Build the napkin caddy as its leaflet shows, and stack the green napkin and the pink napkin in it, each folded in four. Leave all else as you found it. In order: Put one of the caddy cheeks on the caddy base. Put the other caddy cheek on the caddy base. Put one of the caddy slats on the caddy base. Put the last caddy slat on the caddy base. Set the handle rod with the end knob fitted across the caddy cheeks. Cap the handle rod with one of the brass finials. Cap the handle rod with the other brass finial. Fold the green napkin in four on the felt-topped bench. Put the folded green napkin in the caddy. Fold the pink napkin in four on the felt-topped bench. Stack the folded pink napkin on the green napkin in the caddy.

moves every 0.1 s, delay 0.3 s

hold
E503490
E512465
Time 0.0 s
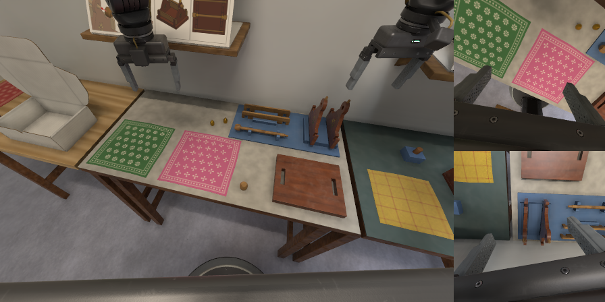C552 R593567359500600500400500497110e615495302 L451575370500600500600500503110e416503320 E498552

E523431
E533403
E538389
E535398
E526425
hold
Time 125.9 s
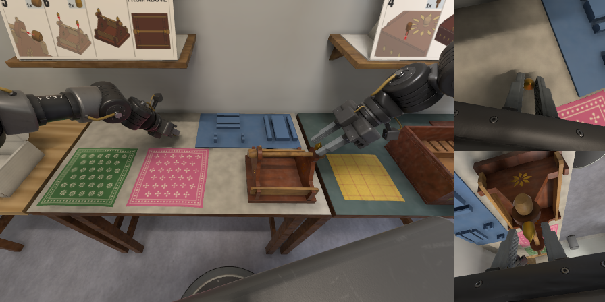C550 R561594338443582501499500400036e647546297 L449628388530582549586500448017e394545309 E485550

R506492499 L521477472500513500500
R509487500 L523475469500515500500e494477493
R509485500 L524475467499516500500
R510485501 L524477466499516500500
R510487501 L525478467499515500500
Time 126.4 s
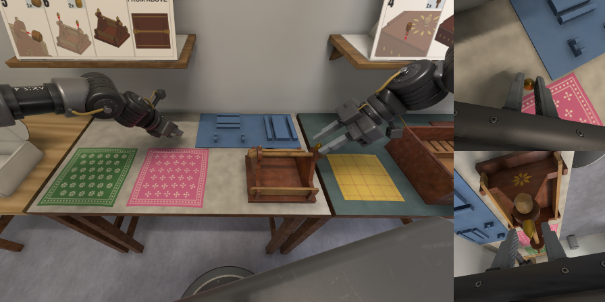C550 R563592338443582501499500400036e648545296 L458617377538582543574501433017e390536306 E485550

R509488502500502499500 L527477470500515500500
R507489503500504497504 L530476473500515500500
R505491504499505496500 L534477477500514500500e514481502
R504492505499506496500 L537478480499514500500
R504495505499507495500 L538478483499514500500
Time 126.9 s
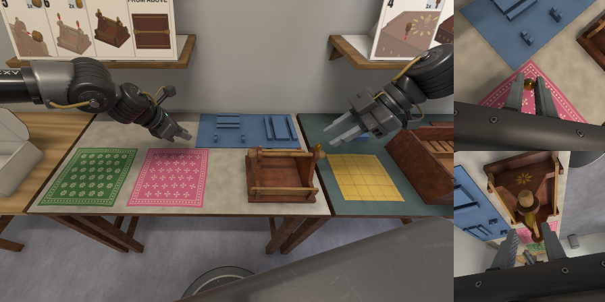C550 R568586339443582502497500400036e649545295 L469607362547582533557501418017e389529304 E485550

R504496505500507495500e497491504 L538478484500514500500
R503496505500507495500 L537478484500513499500
R503495505500507495500 L535478483500513499500
R503496505499508495500 L534479482500513500500
R503495506499507495500 L536479482500514500500
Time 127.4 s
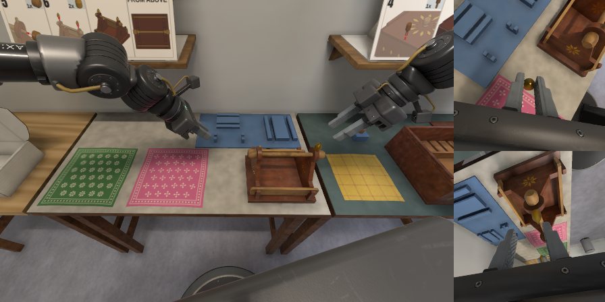C550 R570582342451587507485500401040e647541297 L489595352554582519533500406017e401519306 E485550

R503496505499506496500 L535482481500513500500e526486502
R502497503500504497500 L533485483500511500500
L531490487500509500500
R500499500500501499500e500495499 L530494491500508499500
L530499494500506499500
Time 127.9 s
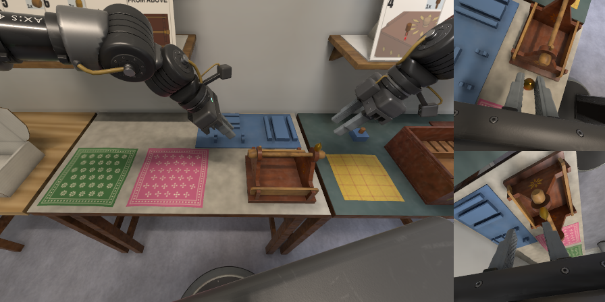C550 R571580344459590511474500403040e645538301 L506585343556582507512500401017e413512308 E485550

L530503494500505500500
L526504495500504500500
L520504496500503500500
L512504498
L506506499500501500500
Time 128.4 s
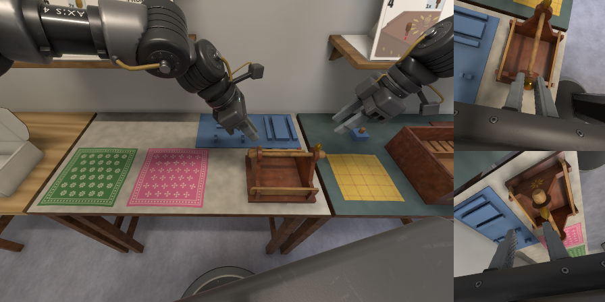C550 R571580344460591511473500404040e645537301 L521585339557582500501500400017e426513311 E485550

L501507499
L500509499
L500509500
L499508500
L499505500
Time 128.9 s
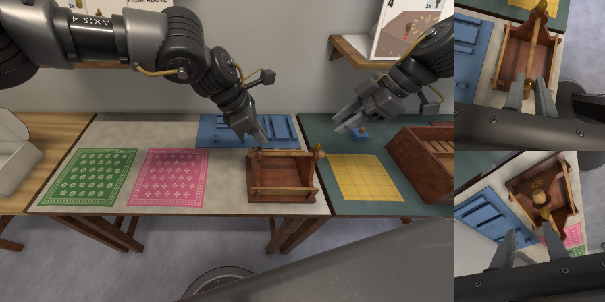C550 R571580344460591511473500404040e645537301 L525587339557582499499500400017e429515312 E485550

hold
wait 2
L499500500
L499502500
L499503500
L500503500e501499500
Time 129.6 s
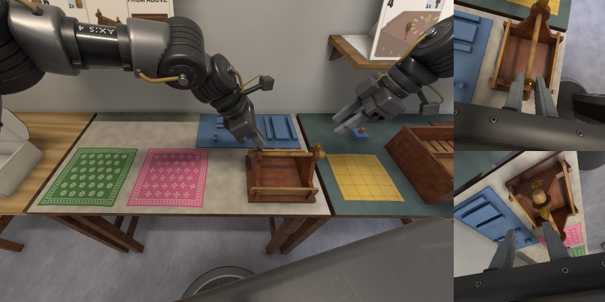C550 R571580344459591511473500404040e645537301 L525590339557582499499500400017e429517313 E485550

L500502500
L500502499
L500503499
L499504499
L499505499
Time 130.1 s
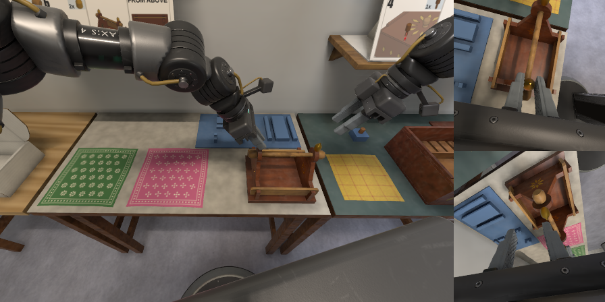C550 R571580344459591511473500404040e645537301 L524592339557582499499500400017e429517313 E485550

L500506500
L500508500
L500508500
L500507500
L500503501
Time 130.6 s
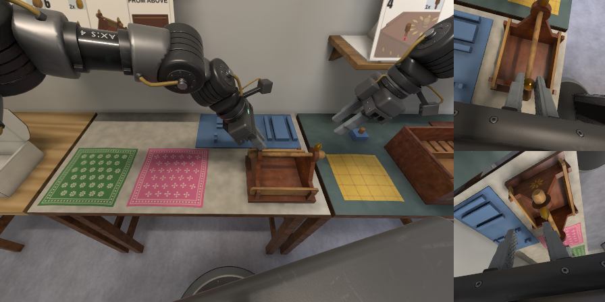C550 R571580344460591512473500404040e645537301 L524593339558582499499500400017e428518313 E485550

L499503500
L499503500
L499504500
L500505499
hold
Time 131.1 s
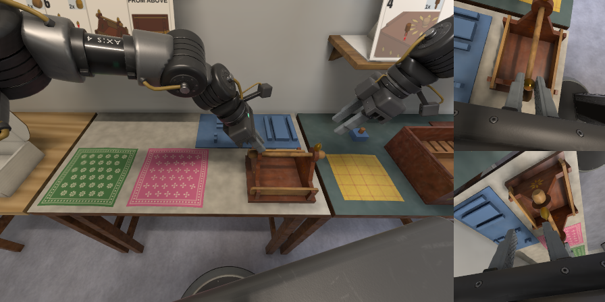C550 R571580344459591512473500404040e645537301 L525595339557582499499500400017e429520314 E485550

hold
hold
L499504499
L499503500
L499502500
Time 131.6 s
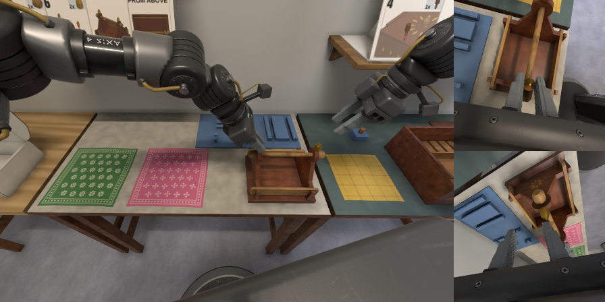C550 R571580344460591512473500404040e645537301 L525595339558582500499500400017e429520314 E485550

R500500500 L500501500
L500500500
hold
L500499500
L500498500
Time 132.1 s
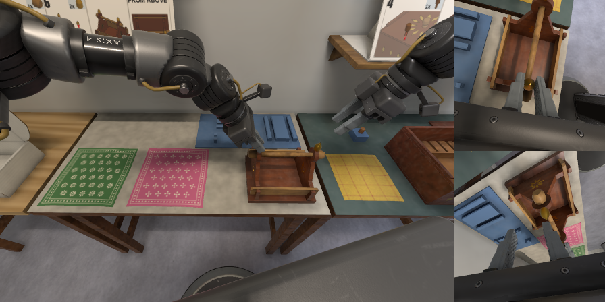C550 R571580344459591511473500404040e645537301 L524595339557582499499500400017e429520314 E485550

L500497500
L500496499
hold
hold
hold
